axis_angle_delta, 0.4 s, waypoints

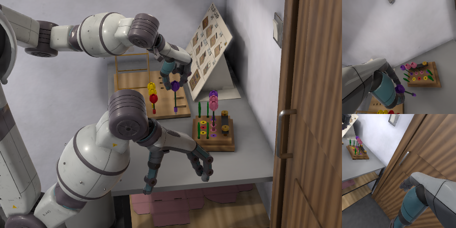R 418 -406 258, 0 0 -100, 100 0 0, 119, tips 21 -13 152, 30 130 154, 6 130 155. L 676 138 218, -1 21 -98, -100 -7 0, 13, tips 21 -34 153, 23 -79 155, 9 -56 78. Base. Camera -42 -1424 1068, 36 80 -49, 90 -42 -3

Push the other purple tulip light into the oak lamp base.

right position: 0.0 0.0 0.0; rotation: 0.91 -0.23 0.33 0.1
left position: 7.8 -8.8 -1.9; rotation: -0.04 -0.91 -0.41 0.3; gripper: 0.0; thumb: 0.1 -0.9 -0.2; index: 0.1 0.7 -0.2; middle: 0.0 0.0 0.0
base: 0.0 0.0 0.0
